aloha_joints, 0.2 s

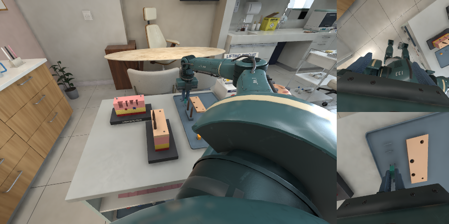R joints 82 79 -93 62 -86 80 25, 403 -636 939, 0 0 -100, -68 -74 0, 11. L joints 154 33 -93 94 -31 115 -107, 257 131 1387, 0 0 -100, 0 -100 0, 110. Torso joints 438. Base. Head -52 40. Camera 82 -67 1375, 47 -60 -64, -79 -62 0
[2.680, 0.580, -1.617, 1.638, -0.541, 2.001, -1.860, 1.00, 1.424, 1.383, -1.619, 1.088, -1.504, 1.389, 0.441, 0.10, 0.438, 0.000, 0.000, 0.000, -0.906, 0.697]

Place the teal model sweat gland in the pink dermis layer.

[2.680, 0.580, -1.617, 1.638, -0.541, 2.001, -1.860, 1.00, 1.460, 1.392, -1.596, 1.100, -1.526, 1.444, 0.446, 0.00, 0.438, 0.000, 0.000, 0.000, -0.906, 0.697]
